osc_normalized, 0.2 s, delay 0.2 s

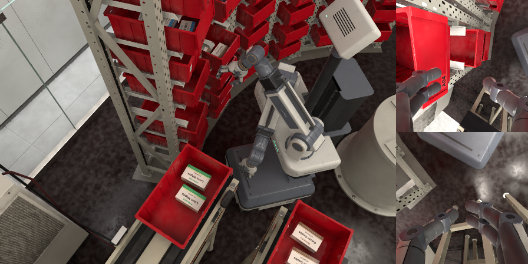R 311 160 711, 12 -4 -99, -49 86 -10, 10, tips 0 -14 145, 12 13 146, -12 13 146. L 363 -174 1168, 40 -25 -88, -76 46 -47, 60, tips 0 39 145, 12 -37 146, -12 -38 146. Camera 713 757 2442, -10 -46 -88, -98 22 0

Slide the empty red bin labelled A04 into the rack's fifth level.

done
